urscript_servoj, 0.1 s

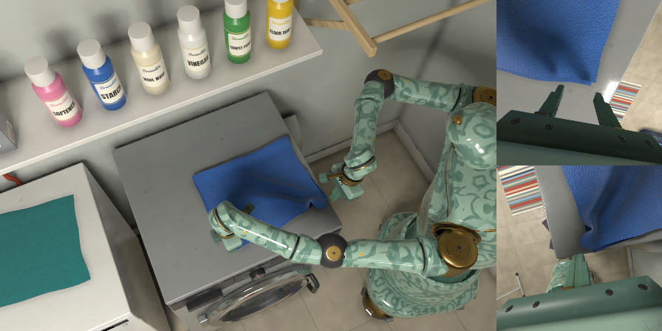R joints 111 -4 -84 94 -128 105 19, 443 132 933, 17 17 -97, 72 -69 0, 0. L joints 104 24 -65 27 110 -120 89, 704 368 909, 4 -2 -100, -74 67 -4, 56. Torso joints 197. Camera 458 750 2305, 18 -41 -90, -93 -36 -2
servoj([1.9312, -0.0665, -1.4657, 1.6449, -2.2401, 1.8303, 0.3362]) # right
rq_move(255) # right
servoj([1.8139, 0.4233, -1.1315, 0.4627, 1.9113, -2.0998, 1.5567]) # left
rq_move(125) # left
set_torso([0.197])

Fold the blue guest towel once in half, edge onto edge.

servoj([1.9308, -0.0669, -1.4661, 1.6440, -2.2400, 1.8302, 0.3358]) # right
rq_move(254) # right
servoj([1.8058, 0.4368, -1.1301, 0.4937, 1.9181, -2.1058, 1.5755]) # left
